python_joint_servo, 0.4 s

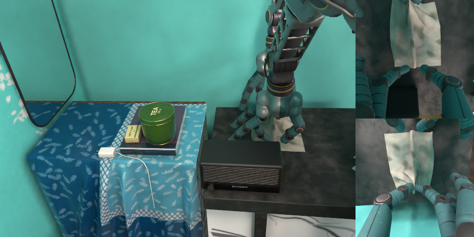R joints 49 35 -22 94 13 44 -71, 328 -757 1023, 1 18 -98, 100 -6 -1, 0, tips 0 -17 233, 37 123 233, 0 10 236, -37 123 233. L joints -57 78 10 81 -25 32 78, 329 -561 999, -2 -19 -98, -100 8 0, 32, tips 0 32 232, 37 -155 215, 0 -29 234, -37 -155 214. Torso joints 306. Camera 445 443 1770, 20 -81 -56, -98 -17 -10
right.servo_j([0.852, 0.613, -0.379, 1.649, 0.223, 0.766, -1.236])
right.gripper.move(0.000)
right.move_thumb(0.000, -0.017, 0.233)
right.move_index(0.037, 0.123, 0.233)
right.move_middle(0.000, 0.010, 0.236)
right.move_ring(-0.037, 0.123, 0.233)
left.servo_j([-0.993, 1.363, 0.167, 1.410, -0.436, 0.557, 1.355])
left.gripper.move(0.032)
left.move_thumb(0.000, 0.032, 0.232)
left.move_index(0.037, -0.155, 0.215)
left.move_middle(0.000, -0.029, 0.234)
left.move_ring(-0.037, -0.155, 0.214)
torso.move(0.306)

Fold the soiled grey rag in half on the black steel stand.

right.servo_j([0.846, 0.606, -0.384, 1.641, 0.216, 0.789, -1.227])
right.move_thumb(0.000, -0.003, 0.228)
right.move_index(0.037, 0.123, 0.232)
right.move_middle(0.000, -0.009, 0.228)
right.move_ring(-0.037, 0.123, 0.232)
left.servo_j([-0.991, 1.365, 0.170, 1.406, -0.435, 0.563, 1.352])
left.gripper.move(0.042)
left.move_thumb(0.000, 0.036, 0.232)
left.move_index(0.037, -0.165, 0.207)
left.move_middle(0.000, -0.034, 0.234)
left.move_ring(-0.037, -0.164, 0.206)
